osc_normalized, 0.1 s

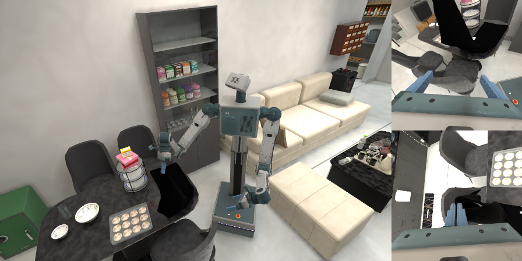R 675 -400 1290, 60 5 -80, -53 -72 -44, 3. L 666 28 1099, 0 -83 -56, -94 19 -29, 110. Camera 1448 114 2162, -79 -28 -55, -29 96 -8

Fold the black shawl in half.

[-0.029, 0.036, -0.043, 0.000, 0.021, 0.011, 0.99, 0.000, 0.000, 0.000, 0.000, 0.000, 0.000, -1.00]
